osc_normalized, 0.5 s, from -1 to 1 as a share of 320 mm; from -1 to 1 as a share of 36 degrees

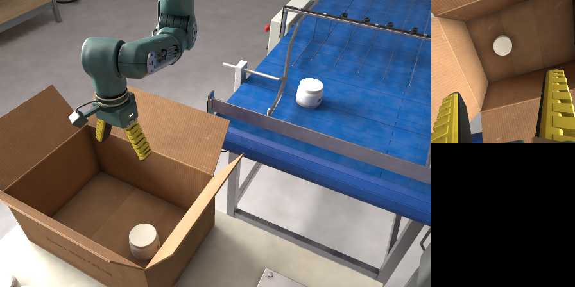R 193 3 424, 0 0 -100, 0 -100 0, 92. Base. Camera 628 491 1010, -64 -36 -68, -50 87 0

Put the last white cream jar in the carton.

[0.000, 0.000, 0.000, 0.000, 0.000, 0.000, -1.00, -0.056, -0.003, 0.000]
